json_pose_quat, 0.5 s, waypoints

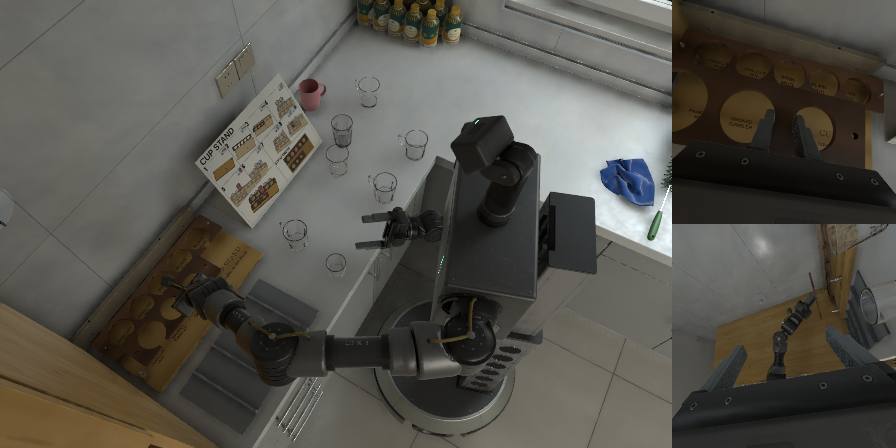R 343 -84 196, 90 39 20, 12 21 -97, 110. L 803 173 147, 60 -21 -77, -33 -94 0, 27. Base. Camera 213 586 1468, 14 -47 -87, -98 -21 -5
{"right": {"position": [0.343, -0.084, 0.196], "rotation": [0.675, -0.501, 0.387, -0.378], "gripper": 0.110}, "left": {"position": [0.803, 0.173, 0.147], "rotation": [0.058, 0.927, -0.157, 0.336], "gripper": 0.027}, "base": [0.000, 0.000, 0.000]}

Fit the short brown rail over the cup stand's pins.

{"right": {"position": [0.343, -0.083, 0.196]}, "left": {"position": [0.815, 0.206, 0.087], "rotation": [0.062, 0.929, -0.158, 0.328], "gripper": 0.000}}
